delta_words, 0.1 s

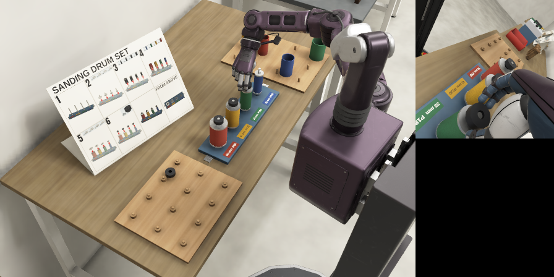R 122 986 1122, -1 100 -1, -38 -1 -93, 38, tips 13 14 105, 20 64 105, 5 65 105, -8 34 55, -18 33 50. Base. Camera 1107, 0 74 67, 100 0 0

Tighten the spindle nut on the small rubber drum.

R right 1 ccw 1 open 1t500500500i500500500m500500500r500500500l500500500
